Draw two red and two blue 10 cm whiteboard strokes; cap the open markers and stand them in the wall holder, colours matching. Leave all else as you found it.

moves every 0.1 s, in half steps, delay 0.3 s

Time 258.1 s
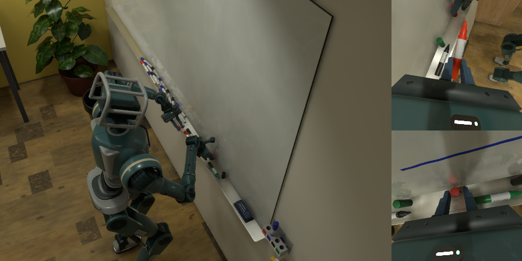C546 R532931619550583526544502410031e495900533 L489914657553575460422525443018e388852691

R500498500500500500469
hold
hold
hold
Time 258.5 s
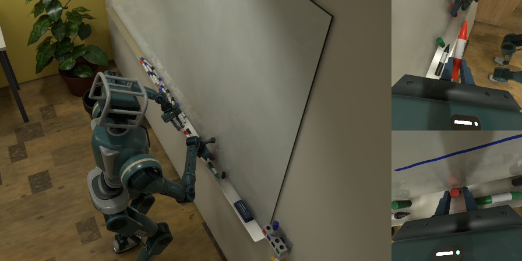C546 R533932619550583526544502410025e495900533 L489914657553575460422525443018e388852691

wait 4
R498498499
hold
hold
hold
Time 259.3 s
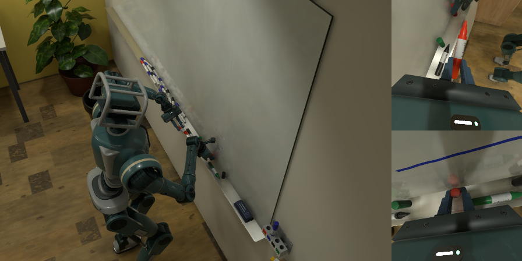C546 R532931619550583526544502410023e495900533 L489914657553575460422525443018e388852691

R494488498
R489472496502500501500
R481460493506504507500
R478456490511510515500
R475460488518518526500
